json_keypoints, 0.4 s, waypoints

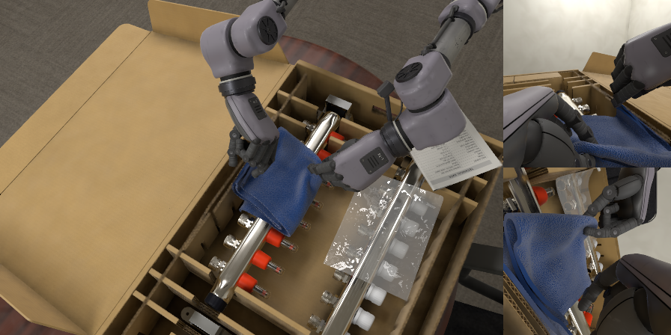R 679 -77 157, 65 -6 -76, 2 100 -6, 18, tips 15 24 124, 23 70 125, 5 44 74, -11 40 66, -27 38 60. L 601 38 138, 6 -64 -77, -98 12 -18, 0, tips 10 -44 123, 22 -59 125, 5 -45 63, -12 -43 56, -28 -40 51. Base. Camera 974 193 883, -36 -31 -88, -53 84 -8
{"right": {"points": [601.2, -69.5, 247.2, 679.0, -95.4, 157.7, 679.9, -58.0, 155.5], "thumb": [15.0, 24.3, 124.2], "index": [22.5, 69.6, 125.2], "middle": [5.0, 44.1, 74.1], "ring": [-11.3, 39.9, 65.9], "little": [-27.0, 37.6, 59.9]}, "left": {"points": [593.5, 114.3, 230.3, 591.1, 39.2, 136.3, 610.7, 36.8, 139.9], "thumb": [10.4, -44.0, 122.8], "index": [21.5, -59.1, 124.8], "middle": [5.0, -44.7, 62.6], "ring": [-11.8, -42.7, 55.8], "little": [-27.7, -40.1, 51.1]}, "base": [0.0, 0.0, 0.000]}

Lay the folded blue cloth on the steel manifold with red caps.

{"right": {"points": [606.6, -67.8, 213.8, 684.9, -97.7, 125.8, 685.3, -59.2, 121.6], "thumb": [14.9, 22.7, 124.2], "index": [22.5, 69.9, 126.2], "middle": [5.0, 43.4, 73.8], "ring": [-11.3, 39.9, 66.8], "little": [-27.0, 37.6, 59.0]}, "left": {"points": [593.3, 114.4, 230.3, 590.9, 39.2, 136.3, 610.4, 36.8, 139.8], "thumb": [16.0, -51.9, 120.2], "index": [21.0, -49.6, 121.3]}}
